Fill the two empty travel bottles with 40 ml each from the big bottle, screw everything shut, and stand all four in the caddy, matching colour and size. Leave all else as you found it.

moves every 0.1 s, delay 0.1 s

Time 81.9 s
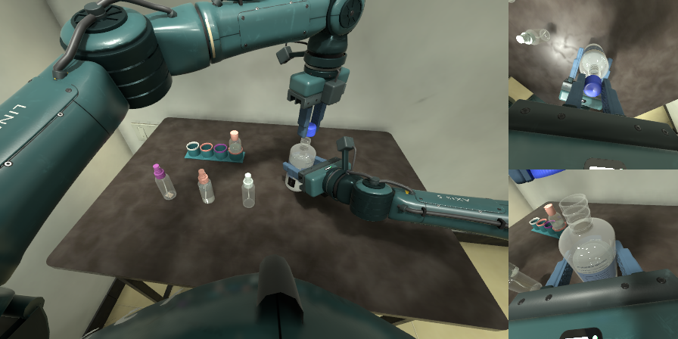C545 R529592353457534584589501546064e620559277 L533566348499600500584501555027e464520316 E505545

L492493493500502500500
L487492490500503500500
L484494487499503500500
L480495484499504500500
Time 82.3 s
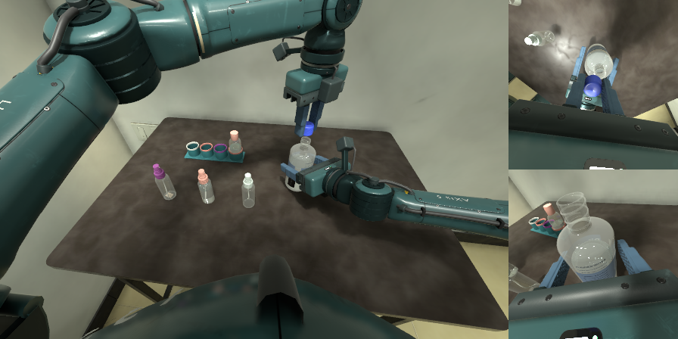C545 R529592353457534584589501546082e620559277 L530564345499600501585501552027e460518317 E505545

R501500499 L478496482499504500500
R503499494 L477497480500504501500
R507498488 L476497478500505501500e471494499
R510497482 L473498476500505500500e468494498
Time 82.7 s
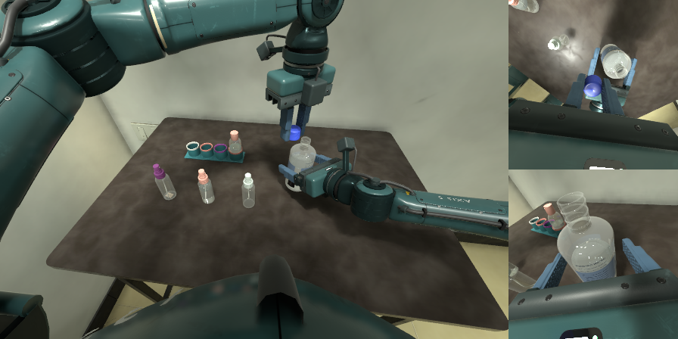C545 R530592353457534584589501546093e621559276 L521563338499600500588501548027e448517318 E505545

R512498478 L471499475499505500500e466497497
R513498477 L469503475499506500500e466499496
R512498478 L468506474499506501500e465502495
R509498480 L467508474499506501500
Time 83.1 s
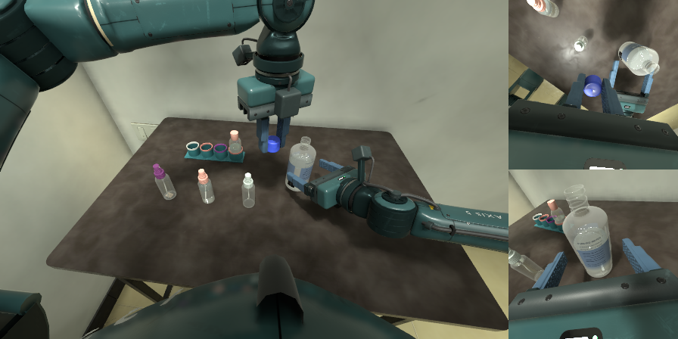C545 R534591344457534584589501546093e626557268 L509562328499600501592501540027e434515316 E505545

R506498484500500500468 L467510475499506500500
R500498488500499500500 L466512476500506500500
R493499490501497501500 L466515478500506500500
R488501489502496501500 L467519480499507501500
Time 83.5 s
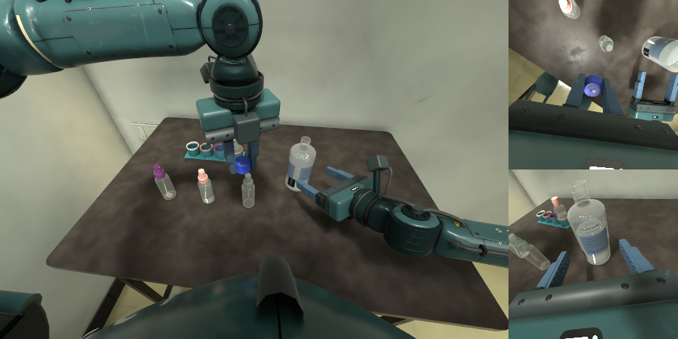C545 R537590337456534583589501546078e629556262 L495566317499600501595501532027e419518313 E505545

R485503488502496501500 L468523483499507501500
R481503488502495502500 L469527487500506500500
R478504488502494502500 L471532490500505500500
R475506489502494502500 L477535492499506500500
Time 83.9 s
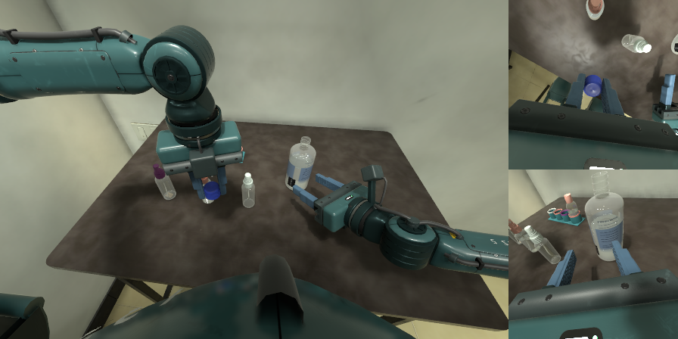C545 R531591332451531581586501551061e628559263 L482576310499600501597501523027e405524309 E505545

R474508490502494502500 L482535494500506501500e484516492
R474510490503493502500 L487534497500505501500e487514494
R474510490503493502500 L491532499500505500500
R474510492502493501500 L493530501500504500500
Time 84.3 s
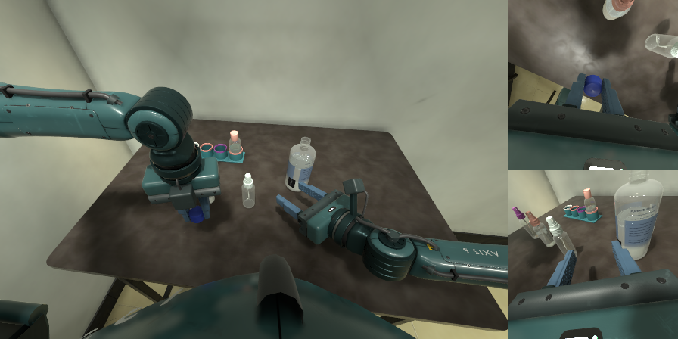C545 R520594327443526578581502559061e624566267 L474590307498600501599501515027e398532305 E505545

R475508494502494501500 L494527503500504500500
R478508496502494502500 L496525502500504500500
R481507498502495502500 L497523501500503500500
R484505499502496501500 L499520500501503500500
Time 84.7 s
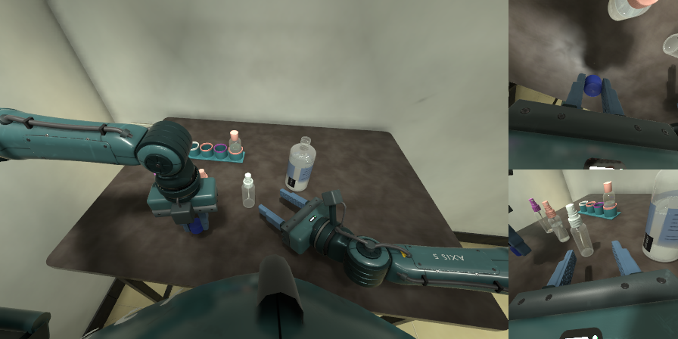C545 R510598325435523573575501566061e619572271 L471602308498600500600502509027e396538304 E505545

R487504499501497501500 L499516500
R493503499 L500510500500501500500
L500506500
L500505500
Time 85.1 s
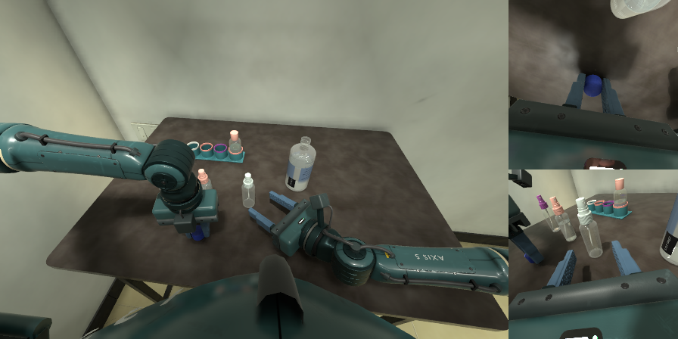C545 R505599324432520570572501570061e615576273 L471609308498600501600502506027e396542304 E505545

L499505500
L499505500
L500504499
hold
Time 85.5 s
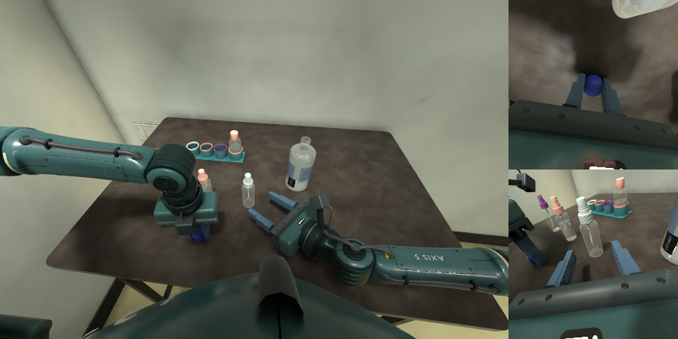C545 R504599324432520570572501570061e615576273 L470611308498600500600502506027e396543304 E505545

hold
L500501500500501500517
hold
hold
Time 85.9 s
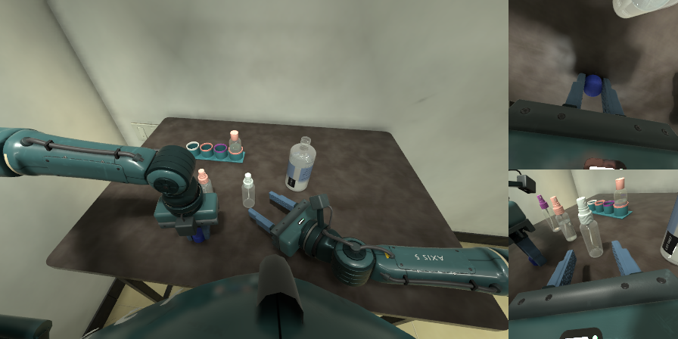C545 R505599324432520570572501570061e615576273 L470611308498600501600502506031e396543304 E505545

hold
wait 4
L501498500
L500494500
L500491500
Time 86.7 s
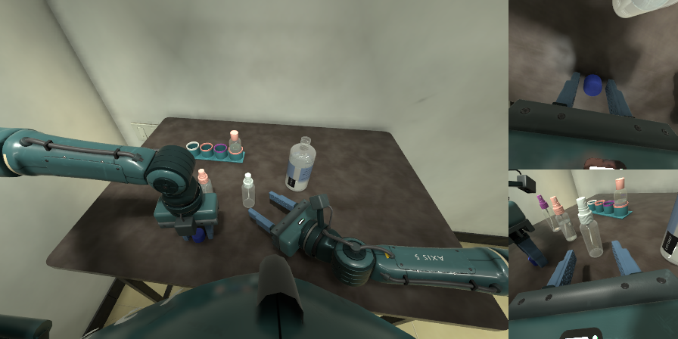C545 R505599324432520570572501570061e615576273 L470611308499600501600501505044e396543304 E505545

L500491500
L500490501
L500488501e499492499
L501487501e499489500
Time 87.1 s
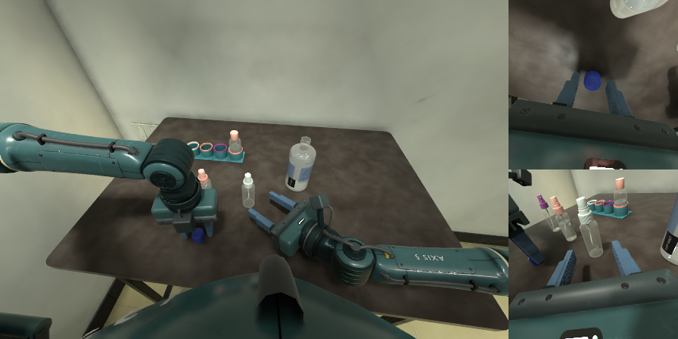C545 R505599324432520570572501570061e615576273 L470607308498600501600502505044e395541304 E505545

L502487500
L502487500
R499500500500500500490 L502485501500501500500
R497500502 L502485501500507500500
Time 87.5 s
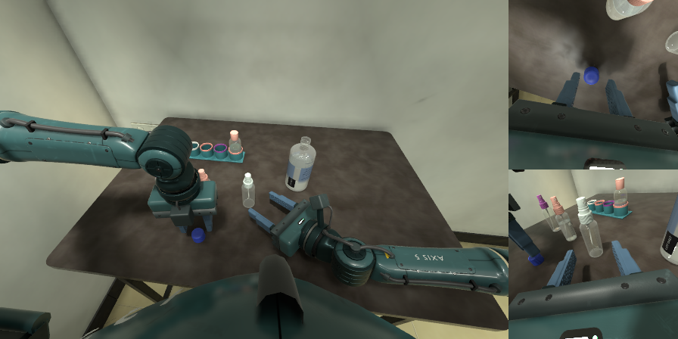C545 R505600324432520570572501570061e615576273 L471602308498600501600502505044e396537304 E505545

R495501505 L503484503500515500500
R493502507 L503484503500522500500
R492503508 L503483503500526500500
R491502509 L504484504500530500500
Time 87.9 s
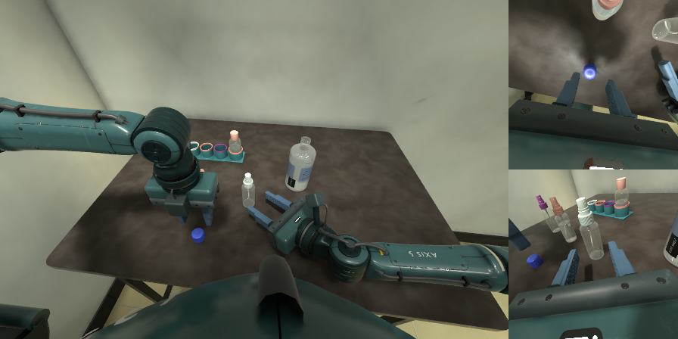C545 R503600326432520570572501570051e614576275 L472595309499600501599501486044e396535304 E505545

R490502510 L505484505500533500500
R489502511e489499513 L506484505499536500500
R489502511 L507483506500539500500
R490502510 L509483507500542500500e508490505
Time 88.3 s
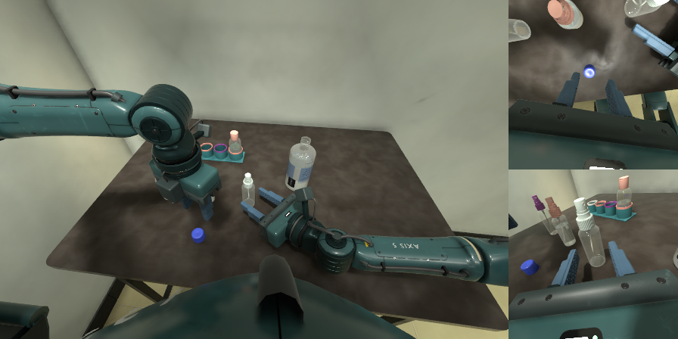C545 R498601330432520570572501570051e609577279 L473588310499600501582501443044e398532305 E505545

R491503510 L510483508500545500500
R493503509 L510484509500547500500
R494503507 L510485510500549500500
R497502504 L510488511500550500500
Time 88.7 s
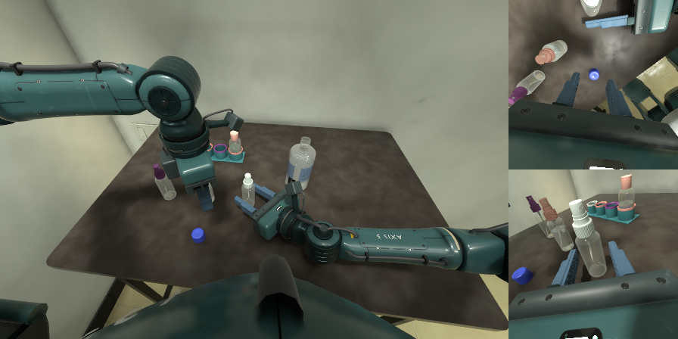C545 R494602334432520570572501570051e605578283 L476581313501600501532501405044e402529308 E505545

L512490511500551500500e514499508
L514492511500552500500e514497508
L515493511501553500500
L514496511501552500500
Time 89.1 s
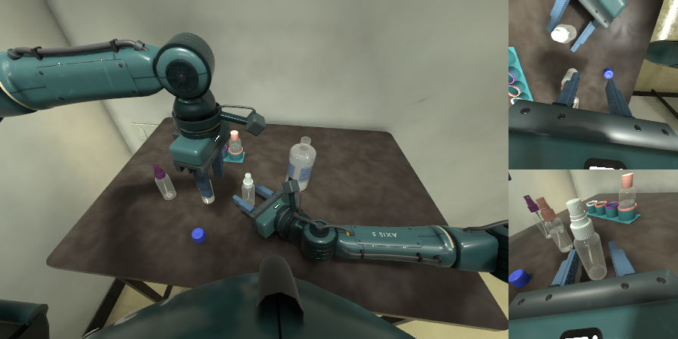C545 R494603335432520570572501570051e604578283 L480577319501600500460501408044e407529311 E505545

R500500500 L514499511500552500500
L514501511500551500500
L513502511500550500500e512503506
L512503511500548499500
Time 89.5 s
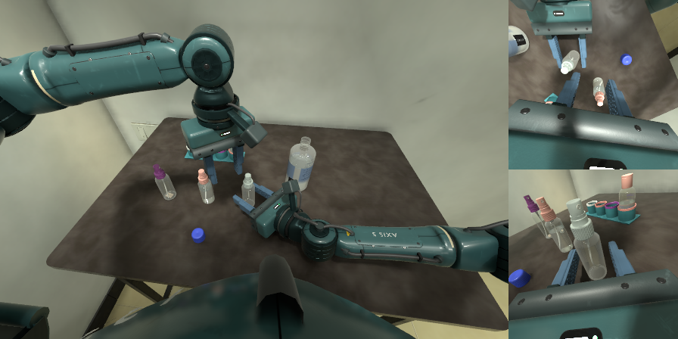C545 R494603335432520570572501570051e604578283 L486576324501600499408501460044e414531314 E505545

L512504510500546499500
L511506509500544500500
L510506508501541500500
L508506507501538500500
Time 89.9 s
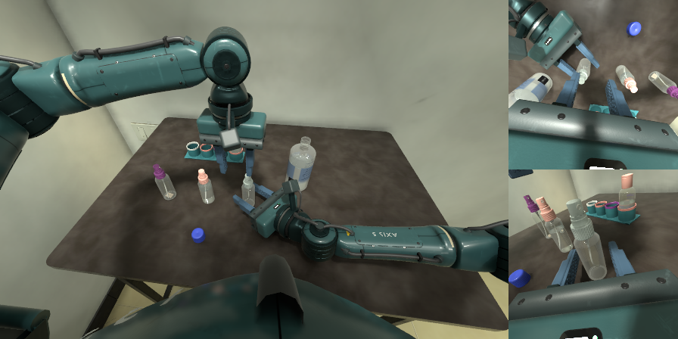C545 R494602335432520570572501570051e604578284 L492577329501600498403501526044e419533317 E505545

L508506506500535500500e506501502
L507506505500532500500e506502502
L506506505500528500500e505504502
L505505504500524499500e505505502
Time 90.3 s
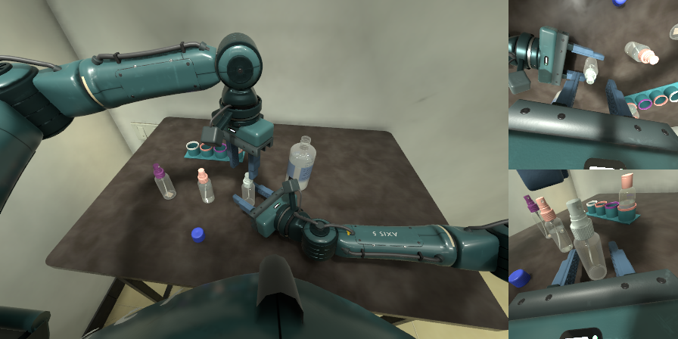C545 R494602335432520570572501570051e604578284 L496579332500600498428501570044e423534318 E505545

L504505504500520499500e503503501
L502503503500512500500
hold
hold
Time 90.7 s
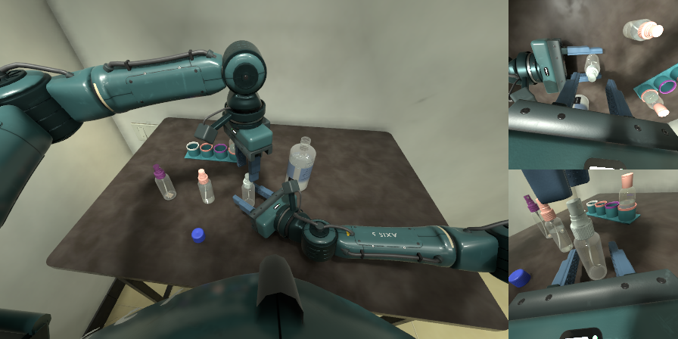C545 R494603335432520570572501570051e604578284 L498582334500600498451502587044e424536319 E505545

hold
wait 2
R500500500500500500460
R500500500500500500460
R500500500500500500460
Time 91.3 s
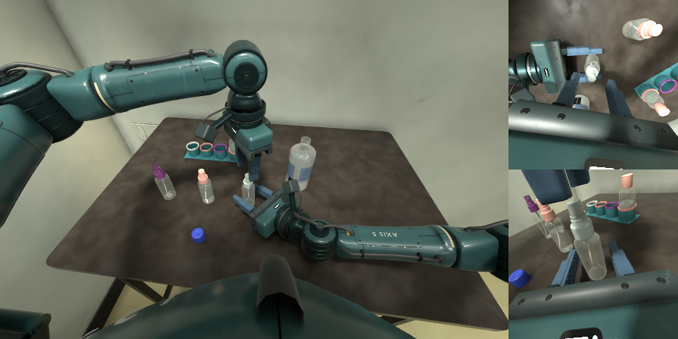C545 R494602335432520570572501570047e604578284 L498582334500600498451501587044e424536319 E505545

R500500500500500500462
hold
hold
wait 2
L500504499500500500492
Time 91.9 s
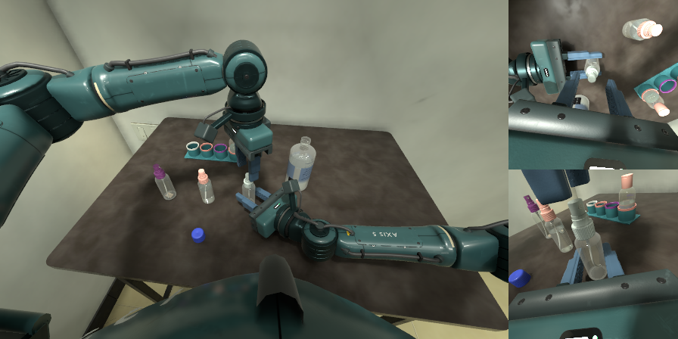C545 R494602335432520570572501570032e604578284 L498582334500600498451501587044e424536319 E505545

L500509499
L500513500
L500515500
L500516499
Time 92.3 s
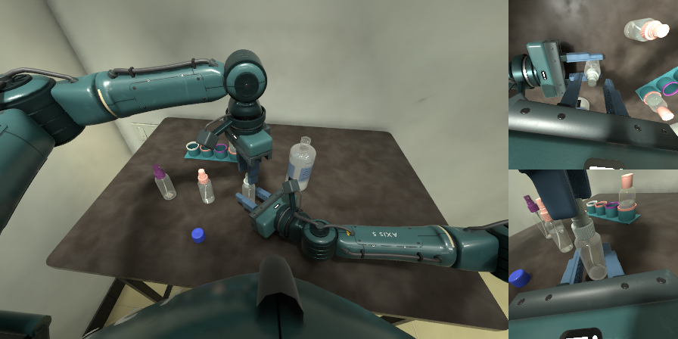C545 R494602335432520570572501570032e604578284 L498586333500600498451501587036e424538319 E505545

L500516499
L500514499
L501511500
hold
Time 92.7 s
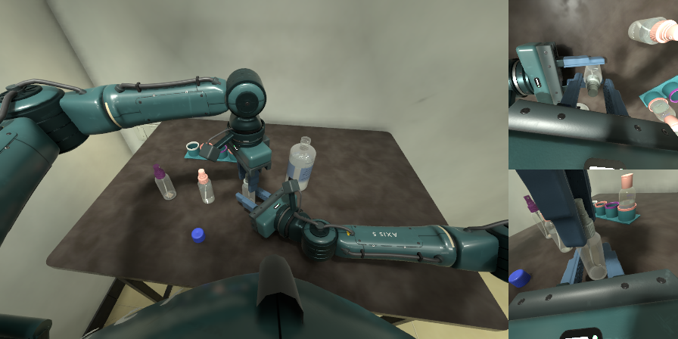C545 R494602335432520570572501570032e604578284 L498592333500600498451501587036e424541319 E505545

L500502500
hold
hold
L500500500500500500464
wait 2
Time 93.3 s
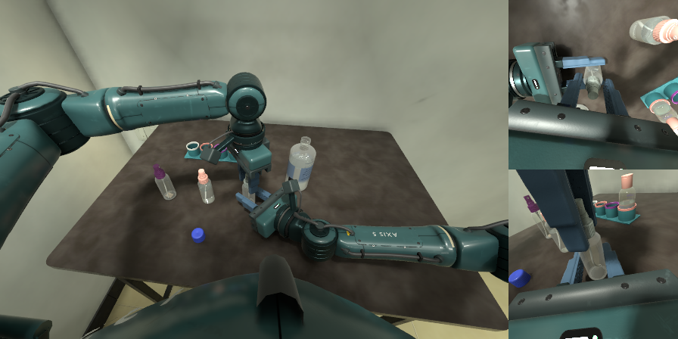C545 R494602335432520570572501570032e604578284 L498593333500600498451501587035e424542319 E505545

hold
hold
hold
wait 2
L500499500500481500500
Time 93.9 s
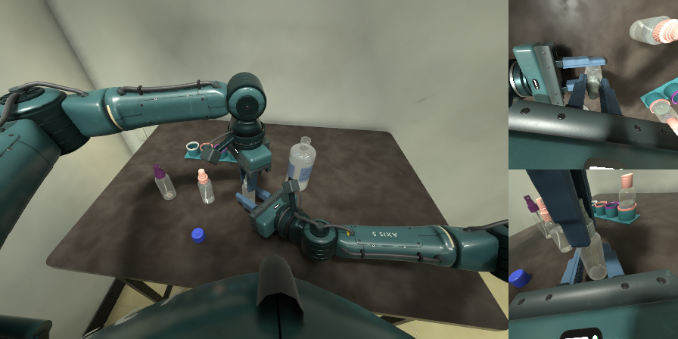C545 R494602335432520570572501570032e604578284 L498593333500600498451501587022e424542319 E505545

L500499500500461500500
L500499500501452500500e500499500
L500499500501451500500
L500499500500451500500
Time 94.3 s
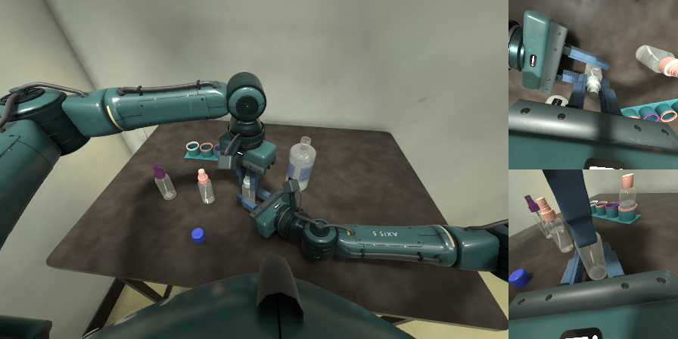C545 R494602335431520570572501570032e605578284 L497593333501600499414501551022e424542319 E505545

L500500500500451500500e499498500
L500499500500452500500
L500499500500452500500
R500500500500500500500 L500499501500452500500
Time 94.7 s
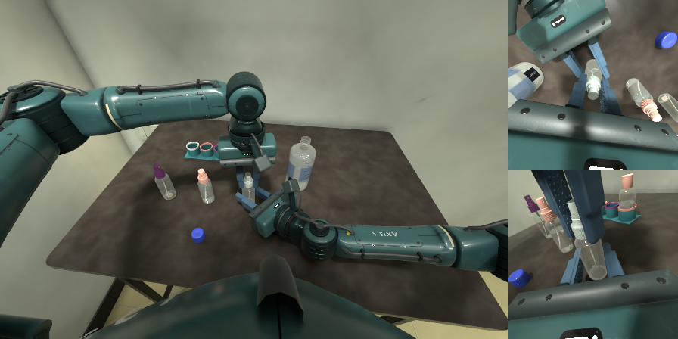C545 R494602335432520570572501570032e604578284 L497592332501600499401501484022e424542319 E505545

L500499501500451500500
L500499500500451500500e500498500
L500500499500452500500
L499499499500452500500
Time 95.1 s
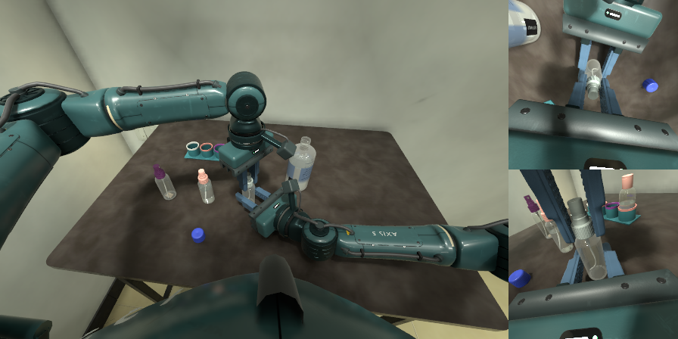C545 R494602335432520570572501570032e604578284 L497592332502600500435501424022e424542319 E505545

L499499500500452500500
L499499500500451500500e500499500
L500499500500451500500
L500499500500452500500
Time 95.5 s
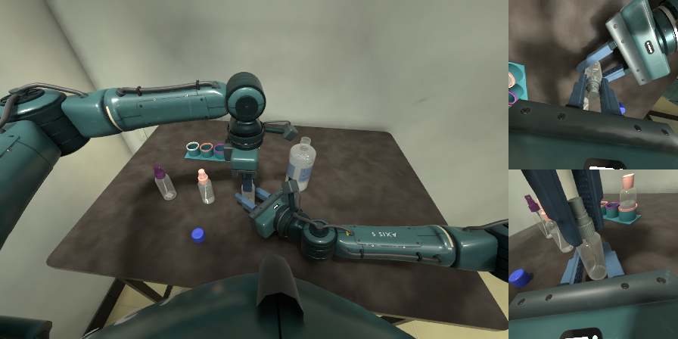C545 R493602335431520570572501570032e604578284 L497592331501600502499502400022e424542318 E505545

L500499500499452500500e499498500
L499499500499452500500
L499499500500452500500
L499499499500451500500
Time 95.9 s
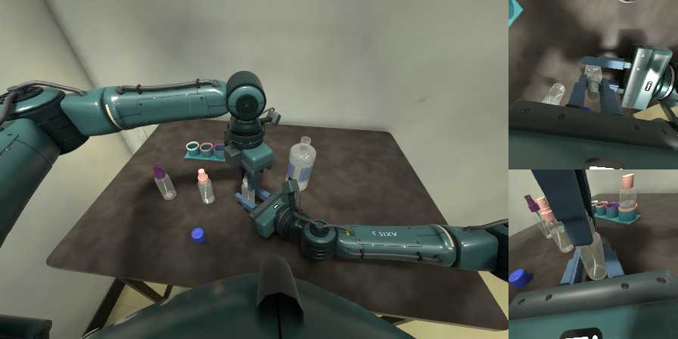C545 R493602335432520570572501570032e604578284 L498592330500600501563501423022e424542319 E505545

L499499499500451500500
L500499499500452500500e499497500
L500499499499452500500
L501499499499452500500
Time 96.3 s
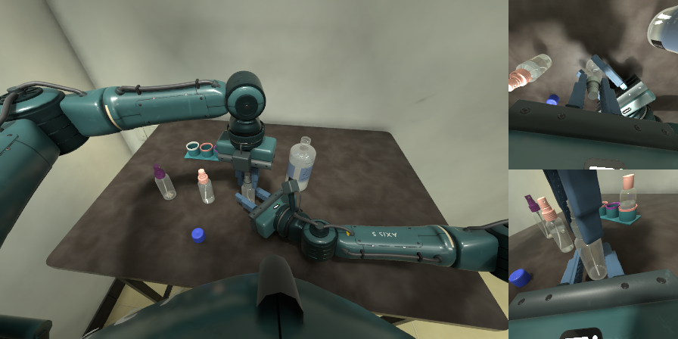C545 R493602335431520570572501570032e604578284 L498592331499600502598501482022e424542318 E505545

L501499499500452500500
L501499499500452500500
L500499499500455500500e499497500
L500499500500471500500
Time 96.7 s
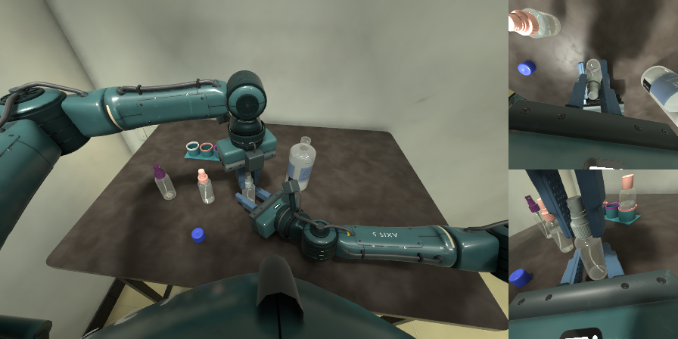C545 R494602335432520570572501570032e604578283 L499592331498600500587501549022e424542319 E505545

L501499500500488500500
hold
L500499499
hold
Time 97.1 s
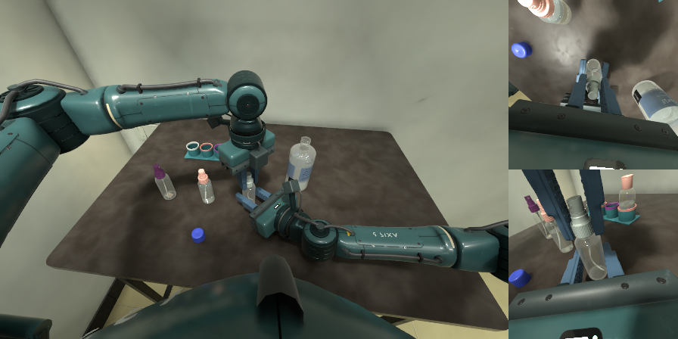C545 R494602335432520570572501570032e604578283 L499592332498600500577501564022e424541319 E505545

L500499499500500499515
L500499500499501500511
L500499500
L500500500500500500500
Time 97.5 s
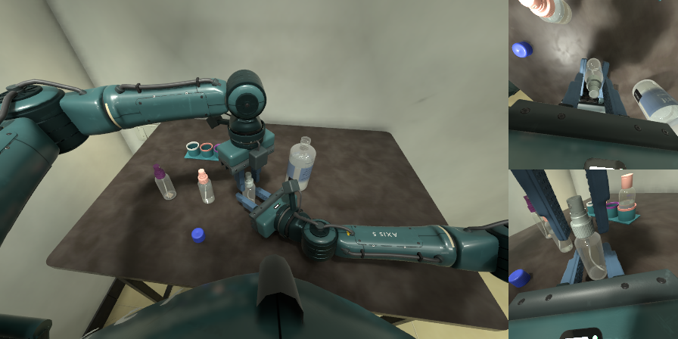C545 R494602335432520570572501570032e604578284 L499592332498600500578502563033e424541319 E505545

L500500500500503500500
L500500500500522500500
L500500500500543500500
L500501500500554500500
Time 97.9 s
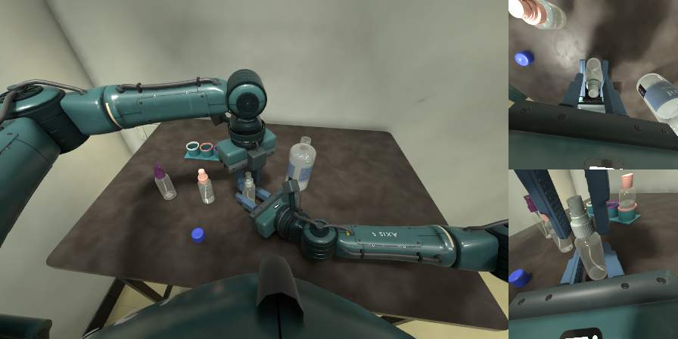C545 R494602335432520570572501570032e604578284 L499592331498600500589501546033e424541319 E505545

L500501500500556500500
L500500500500557500500e500499500
L500500500500557500500
L500500501500557500500
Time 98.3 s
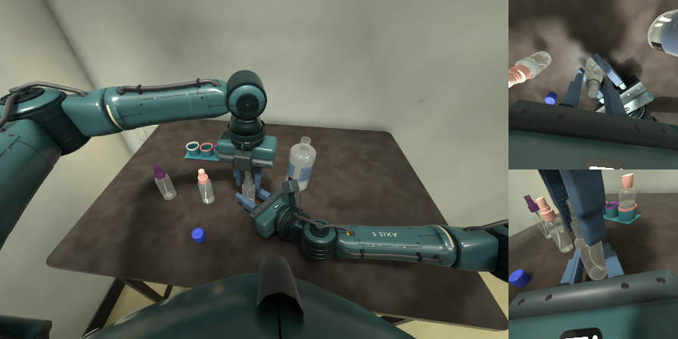C545 R494602335432520570572501570032e604578284 L498592330499600501594501467033e424542319 E505545

L500501500500556500500e500500500
L500500500500556500500
L499500500500556500500
L499500500500557500500e500499500
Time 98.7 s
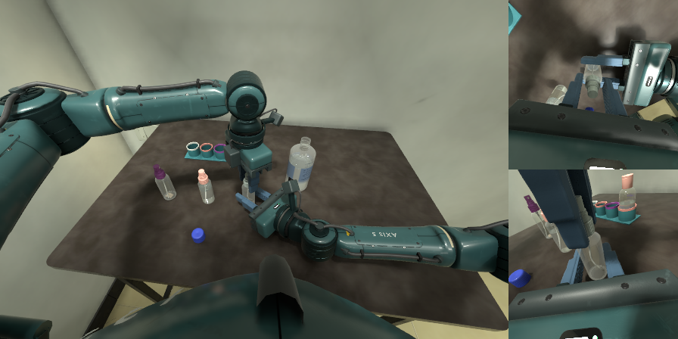C545 R494603335432520570572501570032e604578284 L497592330500600501541501409033e424542319 E505545

L500500500500557500500
L501500500500557500500
L500501500500556500500
L500501500500556500500e499497500
